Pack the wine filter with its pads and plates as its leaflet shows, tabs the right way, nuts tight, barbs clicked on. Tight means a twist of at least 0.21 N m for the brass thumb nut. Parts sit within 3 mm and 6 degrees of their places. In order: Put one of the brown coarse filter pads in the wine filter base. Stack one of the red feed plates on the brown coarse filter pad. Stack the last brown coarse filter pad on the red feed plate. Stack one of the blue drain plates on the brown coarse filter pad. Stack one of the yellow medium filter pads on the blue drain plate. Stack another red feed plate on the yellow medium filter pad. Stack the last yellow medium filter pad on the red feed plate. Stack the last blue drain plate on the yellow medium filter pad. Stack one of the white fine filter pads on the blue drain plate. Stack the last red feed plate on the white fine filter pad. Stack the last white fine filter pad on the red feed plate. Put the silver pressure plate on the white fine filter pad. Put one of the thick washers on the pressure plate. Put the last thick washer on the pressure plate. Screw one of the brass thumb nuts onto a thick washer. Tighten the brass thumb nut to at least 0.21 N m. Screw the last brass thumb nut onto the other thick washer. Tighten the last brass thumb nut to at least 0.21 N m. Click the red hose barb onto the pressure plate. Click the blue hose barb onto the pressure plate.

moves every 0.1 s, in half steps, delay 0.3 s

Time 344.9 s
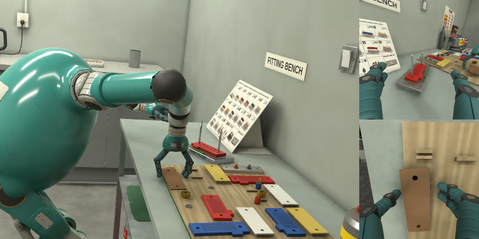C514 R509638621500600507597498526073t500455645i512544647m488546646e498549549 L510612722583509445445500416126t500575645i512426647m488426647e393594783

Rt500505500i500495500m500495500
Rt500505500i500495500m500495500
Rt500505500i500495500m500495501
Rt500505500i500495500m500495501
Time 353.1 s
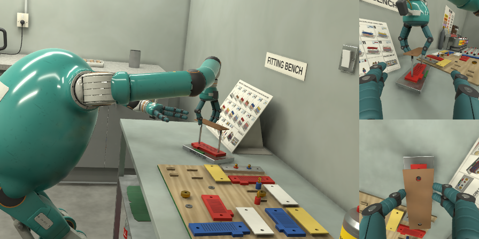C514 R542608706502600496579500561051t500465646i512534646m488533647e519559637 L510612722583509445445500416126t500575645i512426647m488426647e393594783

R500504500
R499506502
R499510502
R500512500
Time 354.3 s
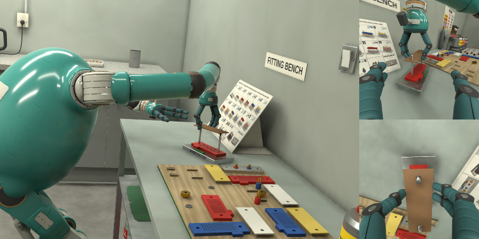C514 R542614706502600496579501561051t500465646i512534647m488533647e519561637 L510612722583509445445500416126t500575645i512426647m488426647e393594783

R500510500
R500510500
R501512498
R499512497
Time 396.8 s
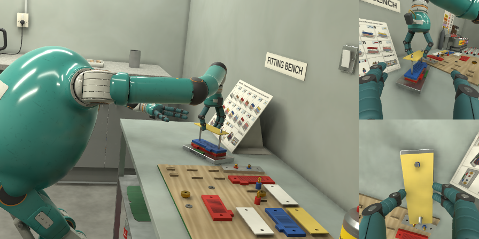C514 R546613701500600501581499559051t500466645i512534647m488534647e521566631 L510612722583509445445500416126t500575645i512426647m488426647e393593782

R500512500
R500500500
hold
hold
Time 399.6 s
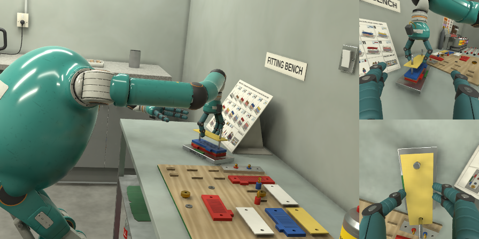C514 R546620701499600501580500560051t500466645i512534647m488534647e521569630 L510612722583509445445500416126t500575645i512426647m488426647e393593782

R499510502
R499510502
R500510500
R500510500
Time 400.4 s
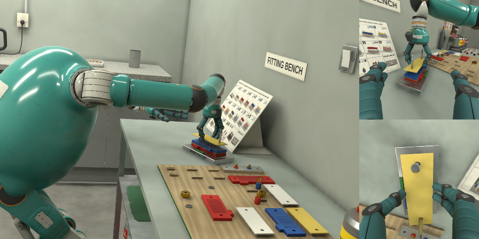C514 R546625701499600501580500560051t500466645i512534647m488534647e521572630 L510612722583509445445500416126t500575645i512426647m488426647e393593782

R501512498
R500512500
R500508500
R500506500
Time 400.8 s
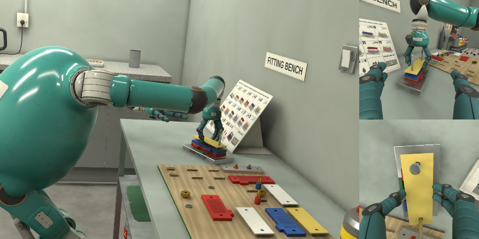C514 R546627701499600501580500560051t500466646i512534647m488534647e521573630 L510612722583509445445500416126t500575645i512426647m488426647e393593782

R500504500
hold
R500502500
hold
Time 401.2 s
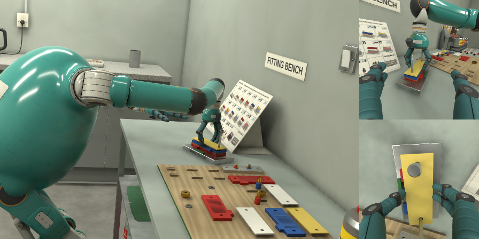C514 R546629701499600501580500560051t500466645i512534647m488534647e521574630 L510612722583509445445500416126t500575645i512426647m488426647e393593782

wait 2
Rt500507499i500494499m500495499
Rt500501500i500499500m500499500
Rt500499500i500501500m500501500
Rt500498500i500503500m500503500
Rt500497500i500504500m500504500
Rt500495500i500505500m500505500
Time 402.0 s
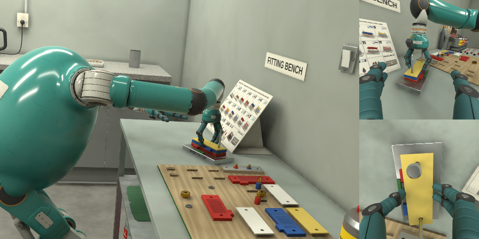C514 R546630701499600501580500560051t500465646i512534647m488534647e521575630 L510612722583509445445500416126t500575645i512426647m488426647e393593782

Ri500503500m500503500
Rt500498500
hold
hold
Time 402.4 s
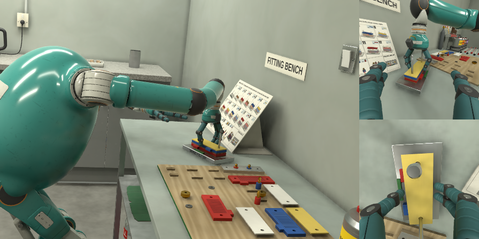C514 R546630701499600501580500560061t500461646i512539647m488539647e521575630 L510612722583509445445500416126t500575645i512426647m488426647e393593782

R498484499t500499500i500501500m500501500e505502498
R498464499
R498446499
R499428502t500498500i500502500m500502500
R497426501
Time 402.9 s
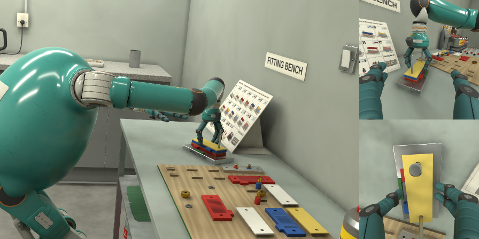C514 R545628701499600501580500559063t500459646i512540647m488540647e521575630 L510612722583509445445500416126t500575645i512426647m488426647e393593782

R502424501i500502500m500502500
R506434490500494500500
R511446476500488500500
R522470455498480499500
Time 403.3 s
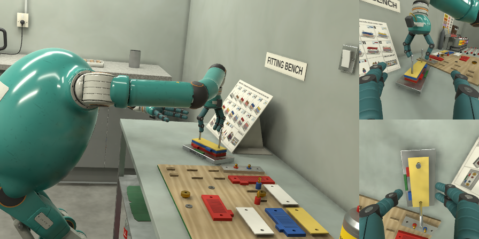C514 R545612701499600501580500560066t500457646i512541647m488541647e521569630 L510612722583509445445500416126t500575645i512426647m488426647e393593783

R529492436498472499500e512490447
R534502428498466499500
R534502428500466500500
R534502429500466500500
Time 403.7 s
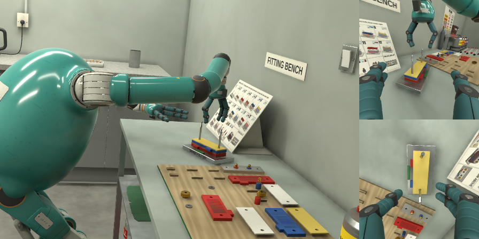C514 R549603694500600501573500568067t500457646i512542647m488542647e522563627 L510612722583508445445500416126t500575645i512426647m488426647e393594783

R536500430498466499500
R534502428498466499500
R531506424498466499500
R532514429500468500500
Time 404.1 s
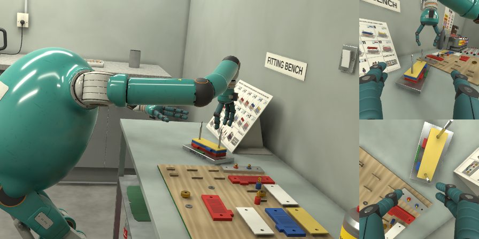C514 R556603678500600501553499585067t500457646i512542647m488542647e524563614 L510612722583509445445500416126t500575645i512426647m488426647e393593782

R532526433500470500500i500499500m500499500
R532534435498470499500
R532538435498470499500t500501500
R529540436500472500500e494506455
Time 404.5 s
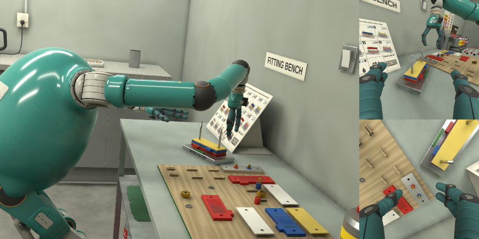C514 R563606663500600500531500595067t500457646i512542647m488542647e525564602 L510612722583509445445500416126t500575645i512426647m488426647e393593782

R529540436500472500500
R529540436500470500500t500504500i500497500m500497500
R530540439500472500500t500500499i500500499m500499500
R527540442500474500500t500504500i500497500m500497500
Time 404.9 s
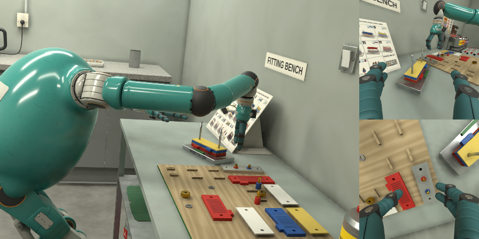C514 R570614648500600500509500600066t500458646i512541647m488541647e524566592 L510612722583509445445500416126t500575645i512426647m488426647e393593783

R523534447500476500500t500499500i500500499m500500499
R516524459500480500500i500500501m500501500
R513518473500486500500i500501500m500501500
R508510486
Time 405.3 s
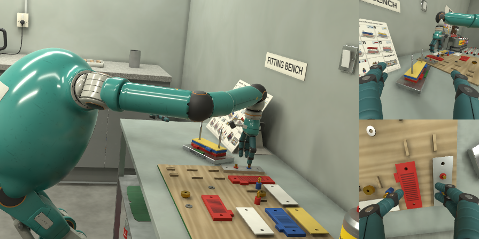C514 R576622635500600500488500599062t500460645i512539646m488539647e522568585 L510612722583509445445500416126t500575645i512426647m488426647e393593783

hold
hold
hold
hold
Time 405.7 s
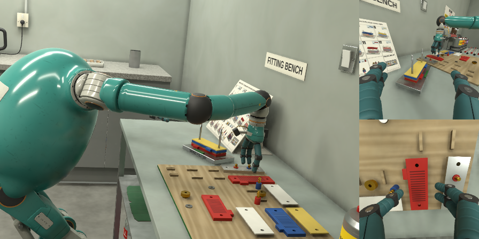C514 R578626630500600500480500598064t500459646i512540647m488540646e521570582 L510612722583509445445500416126t500575645i512426647m488426647e393594783

R502504501
R502508501
R503512499
R503512499
R501512498
R501512498
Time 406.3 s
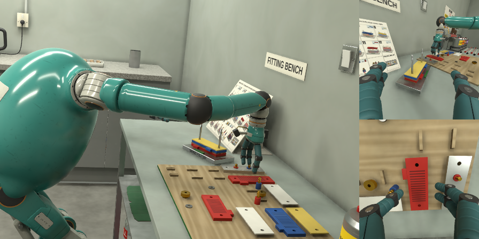C514 R579627630500600500480500598064t500459646i512540647m488540646e521570582 L510612722583509445445500416126t500575645i512426647m488426647e393594783

R503512499
R503512499
R503510499
R501510498
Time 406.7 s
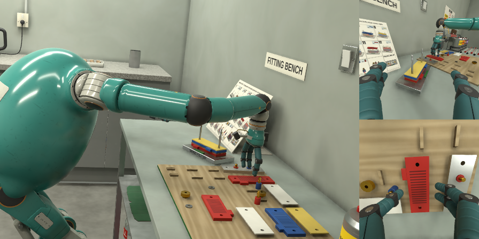C514 R579629630500600500480500598064t500459646i512540647m488540646e521571582 L510612722583509445445500416126t500575645i512426647m488426647e393594783

R500510500
R500510500502500501500
R500512500
R500512500
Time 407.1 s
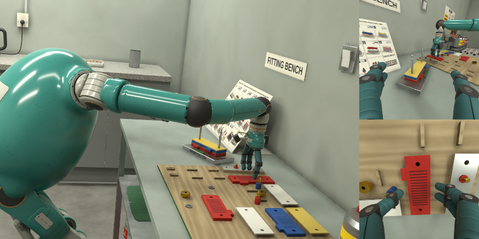C514 R579632630500600500480500598064t500459646i512540647m488540646e521572583 L510612722583509445445500416126t500575645i512426647m488426647e393594783

R500512500
R500512500
R500512500
R502512501
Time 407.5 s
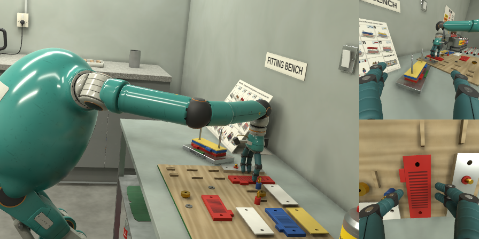C514 R579634630500600501480499598064t500459646i512540647m488540646e521573583 L510612722583509445445500416126t500575645i512426647m488426647e393594783

R500510500
R500506500
R500504500
R500504500
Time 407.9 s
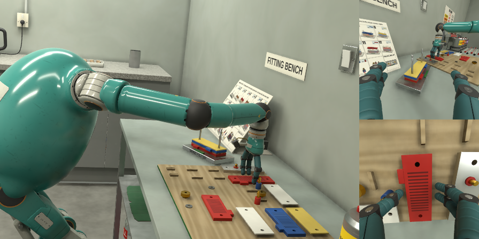C514 R579637630500600501480499598064t500459646i512540647m488540646e521575583 L510612722583509445445500416126t500575645i512426647m488426647e393594783

R500504500
hold
R500502500
R500504500
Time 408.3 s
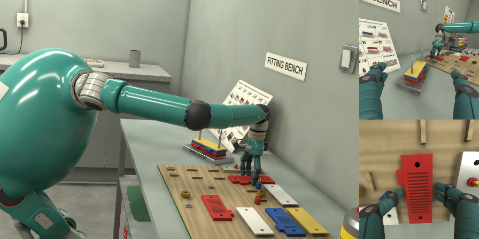C514 R579638630500600501480499598064t500459646i512540647m488540646e521575583 L510612722583509445445500416126t500575645i512426647m488426647e393594783

hold
R500500500t500501500
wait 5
Rt500503500i500498500m500498500
Rt500505500i500495500m500495500
Rt500505500
Rt500505500i500495500m500495500
Rt500505500i500495500m500495500
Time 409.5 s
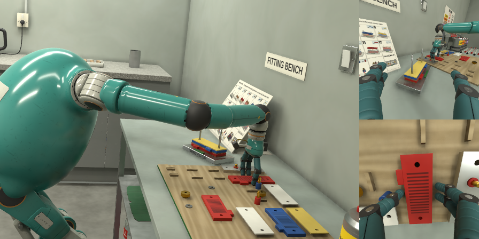C514 R579638630500600501480499598061t500460646i512539646m488539646e521575583 L510612722583509445445500416126t500575645i512426647m488426647e393594783

Rt500501500i500495500m500495500
Rt500503500i500498500m500498500
Rt500508498i500496499m500496499
Rt500513498i500493499m500493499
hold
Rt500512498i500491499m500491499
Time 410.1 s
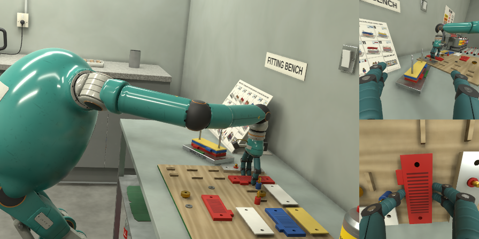C514 R579638630500600501480499598052t500465645i512534647m488534647e521575583 L510612722583509445445500416126t500575645i512426647m488426647e393594783

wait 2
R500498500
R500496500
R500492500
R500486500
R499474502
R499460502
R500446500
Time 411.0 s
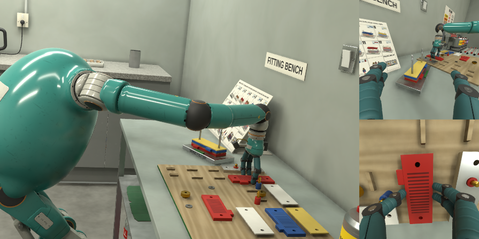C514 R579637630500600501480499598051t500466645i512534647m488534647e521575583 L510612722583509445445500416126t500575645i512426647m488426647e393594783

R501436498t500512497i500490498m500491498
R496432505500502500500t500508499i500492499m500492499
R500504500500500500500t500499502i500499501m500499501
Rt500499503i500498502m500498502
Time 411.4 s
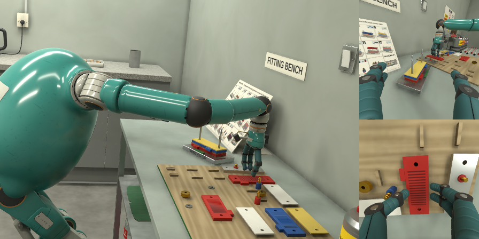C514 R579629630500600501480499598036t500474644i512528646m488528646e521572583 L510612722583509445445500416126t500575645i512426647m488426647e393594783

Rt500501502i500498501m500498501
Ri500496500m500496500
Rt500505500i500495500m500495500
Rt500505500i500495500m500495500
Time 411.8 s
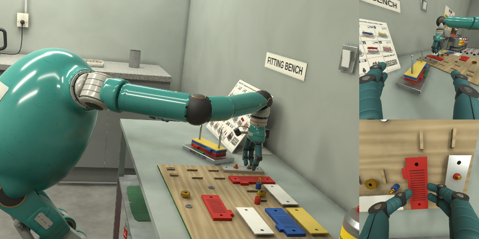C514 R579626630500600501480499598029t500477645i512523646m488524646e521571583 L510612722583509445445500416126t500575645i512426647m488426647e393594783

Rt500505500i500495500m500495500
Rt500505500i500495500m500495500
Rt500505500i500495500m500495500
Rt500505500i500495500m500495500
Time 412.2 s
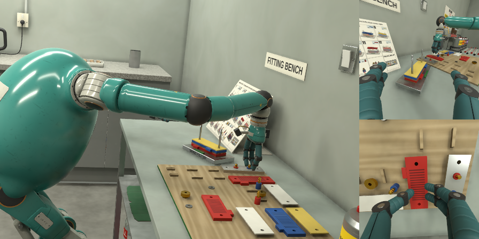C514 R579626630500600501480499598019t500482646i512518647m488518647e521571583 L510612722583509445445500416126t500575645i512426647m488426647e393594783

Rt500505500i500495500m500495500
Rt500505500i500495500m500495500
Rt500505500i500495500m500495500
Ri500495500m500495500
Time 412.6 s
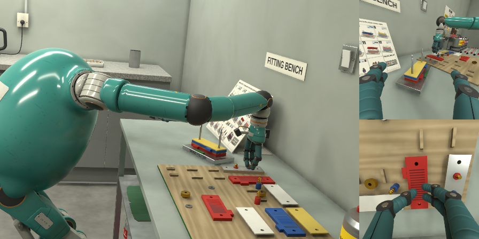C514 R579626630500600501480499598007t500488646i512512647m488513647e521571583 L510612722583509445445500416126t500575645i512426647m488426647e393594783

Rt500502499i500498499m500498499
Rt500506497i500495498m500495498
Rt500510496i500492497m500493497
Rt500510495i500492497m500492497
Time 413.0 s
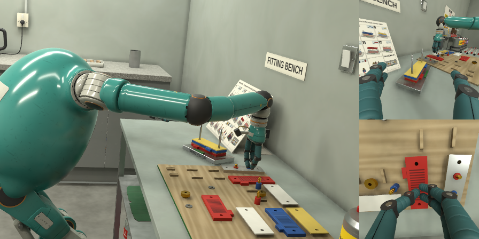C514 R579626630500600501480499598000t500494646i512507647m488507647e521571583 L510612722583509445445500416126t500575645i512426647m488426647e393594783

Rt500507497i500495498m500495498
R500506500t500492501i500509501m500509501
R500510500t500474502i500522501m500526501
R500512500t500469502i500527501m500531501
R500512500t500475500i500527500m500525500
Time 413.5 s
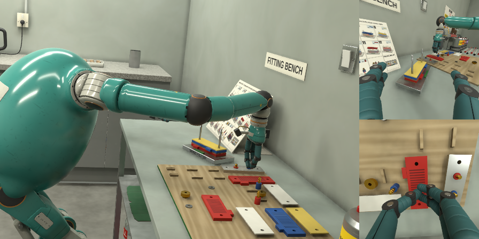C514 R579626630500600501480499598000t500497644i512504646m488504646e521571583 L510612722583509445445500416126t500575645i512426647m488426647e393594783

R500512500t500483499m500515500
R501510498t500491499
R501510498498498499500m500503500
R501510498
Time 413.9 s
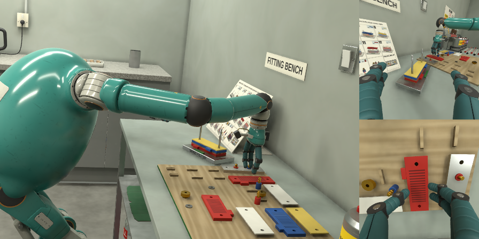C514 R579628630500600501480499598045t500468646i512530647m488532647e521572583 L510612722583509445445500416126t500575645i512426647m488426647e393594783

R500512500i500501500
R501512498
R500512500
R500512500
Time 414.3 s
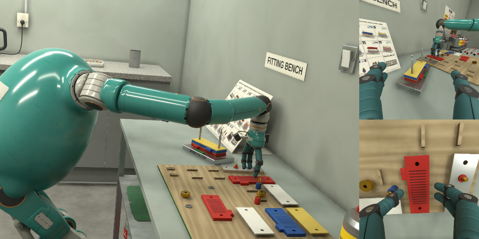C514 R580630630500600500479500598062t500460645i512539647m488539647e521573583 L510612722583509445445500416126t500575645i512426647m488426647e393594783

R500512500
R500512500
R500510500
R500510500
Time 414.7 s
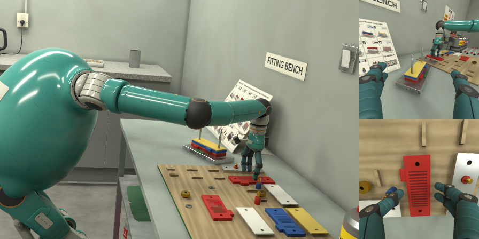C514 R580633630500600500479500598062t500460645i512539647m488539647e521574583 L510612722583509445445500416126t500575645i512426647m488426647e393594783

R500510500
R501510503
R502508501
R500506500
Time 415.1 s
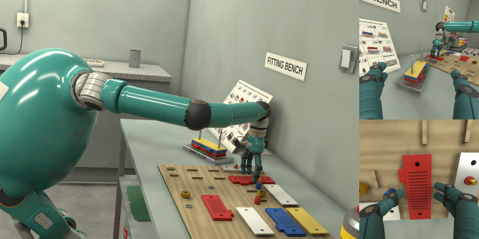C514 R580635630500600500479500598062t500460645i512539647m488539647e521575583 L510612722583509445445500416126t500575645i512426647m488426647e393594783

R500504500
R500504500
hold
R500502500
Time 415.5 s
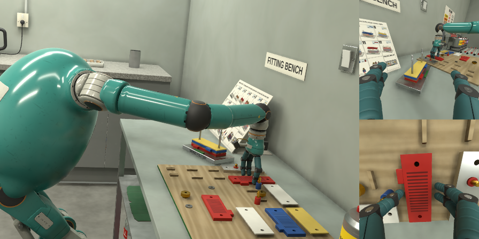C514 R580637630500600500479500598062t500460645i512539647m488539647e521576583 L510612722583509445445500416126t500575645i512426647m488426647e393594783

R500502500
hold
R500504500
hold
R500500500m500501500
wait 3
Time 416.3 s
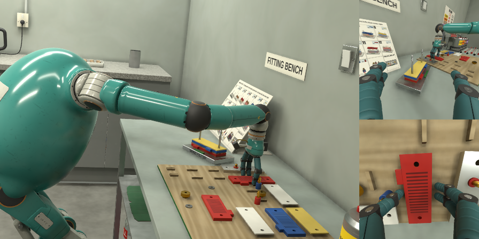C514 R580638630500600500479500598062t500460645i512539647m488539647e521576583 L510612722583509445445500416126t500575645i512426647m488426647e393594783

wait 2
Rt500505500i500495500m500495500
hold
Rt500505500i500495500m500495500
Rt500505500i500495500m500495500
Rt500501500i500495500m500495500
Rt500502500i500498500m500499500
